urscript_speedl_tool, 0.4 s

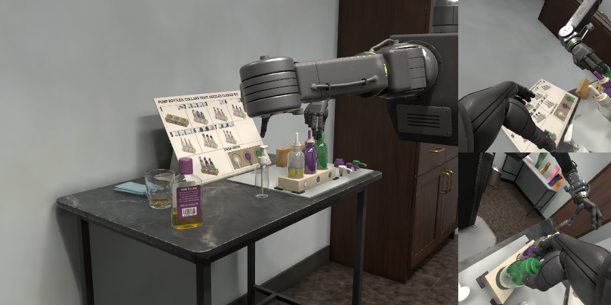R 280 245 1460, 1 100 0, -44 1 -90, 27, tips 12 19 104, 19 58 105, 6 59 105, -9 36 47, -19 35 43. L 84 177 1283, -7 77 64, 9 64 -76, 80, tips 13 7 104, 18 -86 105, 3 -85 106, -11 -86 103, -24 -86 87. Base. Camera 397, 0 20 98, 100 1 0

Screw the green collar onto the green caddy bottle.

speedl(in_tool([0.014, -0.002, 0.003, 0.00, 0.00, 0.00]), a=5) # right
rq_move(219) # right
set_thumb([0.002, 0.023, -0.008]) # right
set_index([0.000, -0.011, -0.006]) # right
set_middle([0.001, -0.013, -0.005]) # right
set_ring([0.000, 0.000, 0.000]) # right
set_little([0.000, 0.000, 0.000]) # right
speedl(in_tool([0.000, 0.000, 0.000, 0.00, 0.00, 0.00]), a=5) # left
rq_move(2) # left
set_thumb([0.000, 0.000, 0.000]) # left
set_index([0.000, 0.000, 0.000]) # left
set_middle([0.000, 0.000, 0.000]) # left
set_ring([0.000, 0.000, 0.000]) # left
set_little([0.000, 0.000, 0.000]) # left
set_base([0.000, 0.000, 0.000])
